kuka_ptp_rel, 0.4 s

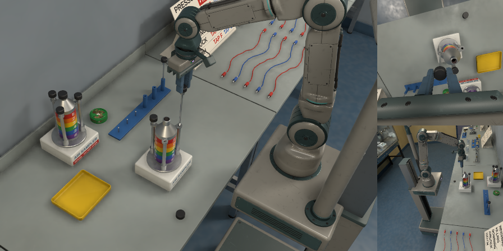R joints -11 4 3 115 0 61 -159, 440 92 380, 0 0 -100, 13 99 0, 25. Torso joints 614. Base. Camera -51 996 1249, 32 -63 -71, -85 -52 8

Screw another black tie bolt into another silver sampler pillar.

PTP_REL {A1 0.01, A2 0.53, A3 0.04, A4 0.78, A5 -0.03, A6 -1.31, A7 0.05}
GRIP(0.0)
